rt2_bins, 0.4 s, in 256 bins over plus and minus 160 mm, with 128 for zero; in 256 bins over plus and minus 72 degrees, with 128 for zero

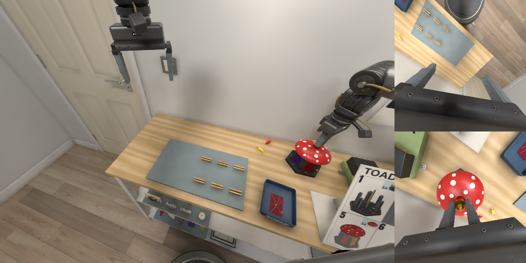R 475 -584 161, 0 0 -100, -30 95 0, 25. L 548 71 452, 0 0 -100, 0 100 0, 110. Base. Camera 131 -11 630, 71 -9 -70, -13 -99 0

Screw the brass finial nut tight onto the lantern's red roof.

0 128 128 128 128 128 44 254 128 128 128 128 128 128 0 128 128 128
